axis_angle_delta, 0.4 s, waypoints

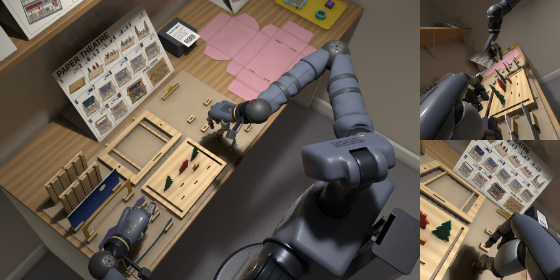R 481 -158 953, 8 3 -100, 100 0 8, 5, tips 15 32 124, 15 61 126, 6 44 74, -10 40 66, -21 39 60. L 445 217 949, 10 -52 -85, -17 83 -53, 18, tips 17 -24 106, 17 -70 108, 6 -43 74, -10 -40 66, -22 -39 60. Base. Camera 83 539 2194, 27 -45 -85, -80 -60 7

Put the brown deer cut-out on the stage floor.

right position: 0.6 -5.4 -3.4; rotation: -0.30 0.95 0.07 4.6; gripper: 0.5; thumb: 0.0 0.0 0.0; index: 0.0 0.0 0.0; middle: 0.0 0.0 0.0; little: 0.0 0.0 0.0
left position: 0.0 0.0 -0.1; gripper: 1.8; thumb: 0.0 0.0 0.0; index: 0.0 0.0 0.0; middle: -0.1 0.0 0.0; ring: 0.0 0.0 -0.1; little: 0.0 0.0 -0.1
base: 0.0 0.0 0.0
